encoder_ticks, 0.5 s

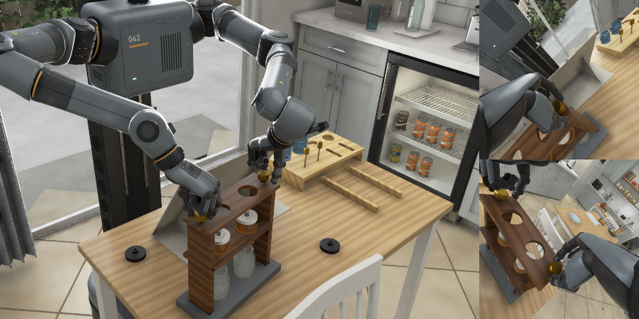R joints 80 81 -93 117 72 -34 32, 593 -201 309, -1 -1 -100, 85 53 -1, 13, tips 17 25 123, 25 65 125, 6 45 64, -14 43 56. L joints 82 21 -69 57 109 -114 -130, 562 31 304, 3 0 -100, 99 -11 3, 19, tips 17 -22 123, 26 -71 125, 6 -44 75, -13 -40 66. Torso joints 727. Base. Camera 1259 -703 937, -64 58 -51, 66 75 3
2963,2974,987,3376,2866,1658,2407,13,17,25,123,25,65,125,6,45,64,-14,43,56,2983,2284,1263,2701,3291,756,574,19,17,-22,123,26,-71,125,6,-44,75,-13,-40,66,727,0,0,2048

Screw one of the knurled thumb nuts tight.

2962,2974,986,3376,2868,1658,2405,0,20,41,119,24,51,120,6,45,63,-14,43,56,2937,2354,1321,2756,3337,872,835,19,17,-22,123,26,-71,125,6,-44,75,-13,-40,66,727,0,0,2048
